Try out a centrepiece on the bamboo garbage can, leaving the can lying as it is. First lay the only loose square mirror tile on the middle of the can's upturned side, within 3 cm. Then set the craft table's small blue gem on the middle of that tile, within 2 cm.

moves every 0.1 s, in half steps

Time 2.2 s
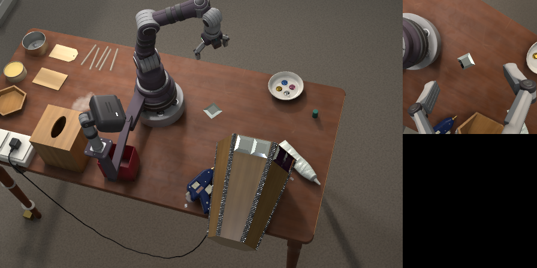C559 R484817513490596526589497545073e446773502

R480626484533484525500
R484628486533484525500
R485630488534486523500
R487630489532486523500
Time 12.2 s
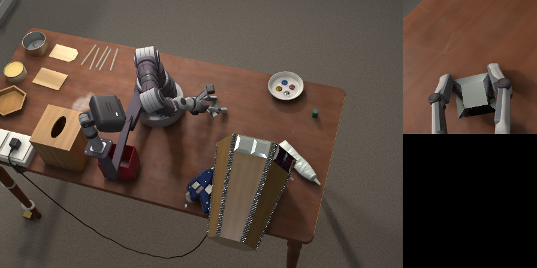C559 R485878508561569540555500417045e444807467

R503506503481498529500e575446538
R503506503475498538500e590430561
R505506504475498540500
R505506504475500540500
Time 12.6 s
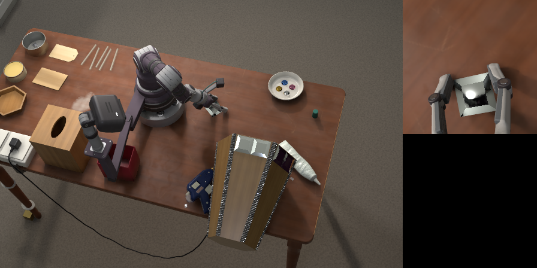C559 R486878509544585530556500417045e457795476

R505506504475500538500
R503500503482500525500
R503496503491500514500
R507494509499496504500
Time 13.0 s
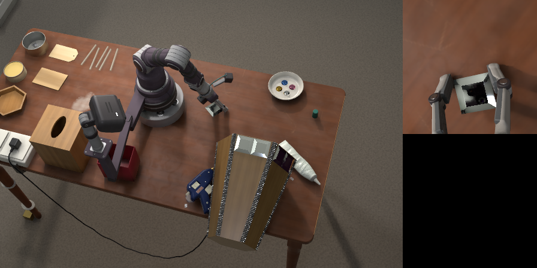C559 R487877509531593521556500417045e464788487

R513494517500490500500
R524496534501480498500
R534496553501470498500
R538496570503462497500
